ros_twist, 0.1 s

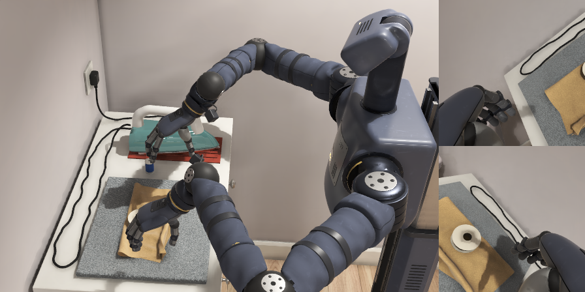R 532 -118 965, 0 0 -100, 96 28 0, 92, tips 15 -7 124, 21 101 126, 4 100 126, -13 101 122, -28 100 104. L 533 182 946, 0 0 -100, -100 0 0, 60, tips 15 -9 125, 21 -85 125, 4 -84 125, -13 -84 122, -27 -86 109. Camera 358 1128 1889, 3 -81 -58, -100 -6 3

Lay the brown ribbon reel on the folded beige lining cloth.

right_twist: {linear: {x: -0.010, y: -0.005, z: -0.001}, angular: {x: 0.00, y: 0.01, z: -0.05}}
right_gripper: {position: 0.092}
right_thumb: {thumb_x: 0.000, thumb_y: 0.000, thumb_z: 0.000}
right_index: {index_x: 0.000, index_y: 0.000, index_z: 0.000}
right_middle: {middle_x: 0.000, middle_y: 0.000, middle_z: 0.000}
right_ring: {ring_x: 0.000, ring_y: 0.000, ring_z: 0.000}
right_little: {little_x: 0.000, little_y: 0.000, little_z: 0.000}
left_twist: {linear: {x: 0.000, y: 0.000, z: 0.000}, angular: {x: 0.00, y: 0.00, z: 0.00}}
left_gripper: {position: 0.059}
left_thumb: {thumb_x: 0.000, thumb_y: 0.000, thumb_z: 0.000}
left_index: {index_x: 0.000, index_y: 0.000, index_z: 0.000}
left_middle: {middle_x: 0.000, middle_y: 0.000, middle_z: 0.000}
left_ring: {ring_x: 0.000, ring_y: 0.000, ring_z: 0.000}
left_little: {little_x: 0.000, little_y: 0.000, little_z: 0.000}
